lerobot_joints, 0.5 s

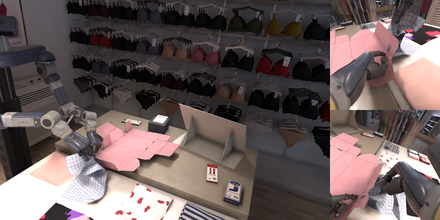R joints 21 74 -70 50 62 -50 33, 733 -99 133, 7 34 -94, 100 0 7, 0, tips 11 32 125, 23 44 123, 7 50 126, -10 42 56, -22 42 51. L joints 4 32 -21 68 35 -53 12, 615 2 10, -1 -54 -84, -99 13 -7, 0, tips 33 -78 95, 33 -117 118, 5 -40 64, -10 -37 59, -22 -37 54. Torso joints 610. Base. Camera 1460 -783 820, -40 82 -41, 88 46 7
{"right_j1.pos": 20.7, "right_j2.pos": 74.2, "right_j3.pos": -69.5, "right_j4.pos": 50.4, "right_j5.pos": 61.9, "right_j6.pos": -49.8, "right_j7.pos": 32.7, "right_grip.pos": 0, "right_thumb_x.pos": 11.1, "right_thumb_y.pos": 32.3, "right_thumb_z.pos": 125.4, "right_index_x.pos": 22.5, "right_index_y.pos": 43.6, "right_index_z.pos": 123.3, "right_middle_x.pos": 7.4, "right_middle_y.pos": 49.6, "right_middle_z.pos": 126.1, "right_ring_x.pos": -10.0, "right_ring_y.pos": 42.4, "right_ring_z.pos": 56.1, "right_little_x.pos": -21.8, "right_little_y.pos": 41.7, "right_little_z.pos": 51.0, "left_j1.pos": 3.6, "left_j2.pos": 32.2, "left_j3.pos": -21.1, "left_j4.pos": 68.3, "left_j5.pos": 35.2, "left_j6.pos": -52.9, "left_j7.pos": 12.4, "left_grip.pos": 0, "left_thumb_x.pos": 32.8, "left_thumb_y.pos": -78.1, "left_thumb_z.pos": 94.8, "left_index_x.pos": 33.5, "left_index_y.pos": -116.7, "left_index_z.pos": 118.4, "left_middle_x.pos": 5.5, "left_middle_y.pos": -40.5, "left_middle_z.pos": 64.3, "left_ring_x.pos": -9.9, "left_ring_y.pos": -37.4, "left_ring_z.pos": 59.0, "left_little_x.pos": -22.0, "left_little_y.pos": -37.4, "left_little_z.pos": 54.3, "t1.pos": 610.2, "forward.pos": 0.0, "left.pos": 0.0, "turn_left.pos": 0.0}

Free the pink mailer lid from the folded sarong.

{"right_j1.pos": 20.9, "right_j2.pos": 75.0, "right_j3.pos": -68.9, "right_j4.pos": 50.6, "right_j5.pos": 62.3, "right_j6.pos": -50.7, "right_j7.pos": 32.5, "right_grip.pos": 0, "right_thumb_x.pos": 18.3, "right_thumb_y.pos": 67.9, "right_thumb_z.pos": 110.5, "right_index_x.pos": 18.5, "right_index_y.pos": 33.6, "right_index_z.pos": 118.2, "right_middle_x.pos": 4.6, "right_middle_y.pos": 32.7, "right_middle_z.pos": 116.4, "right_ring_x.pos": -10.1, "right_ring_y.pos": 42.1, "right_ring_z.pos": 56.1, "right_little_x.pos": -21.2, "right_little_y.pos": 41.0, "right_little_z.pos": 51.2, "left_j1.pos": 3.5, "left_j2.pos": 32.4, "left_j3.pos": -21.1, "left_j4.pos": 67.4, "left_j5.pos": 34.5, "left_j6.pos": -53.9, "left_j7.pos": 13.4, "left_grip.pos": 0, "left_thumb_x.pos": 32.3, "left_thumb_y.pos": -77.9, "left_thumb_z.pos": 94.1, "left_index_x.pos": 23.1, "left_index_y.pos": -101.0, "left_index_z.pos": 124.3, "left_middle_x.pos": 5.4, "left_middle_y.pos": -40.5, "left_middle_z.pos": 64.2, "left_ring_x.pos": -9.8, "left_ring_y.pos": -37.7, "left_ring_z.pos": 59.2, "left_little_x.pos": -21.5, "left_little_y.pos": -37.7, "left_little_z.pos": 54.5, "t1.pos": 610.1, "forward.pos": -0.2, "left.pos": 0.1, "turn_left.pos": 0.0}
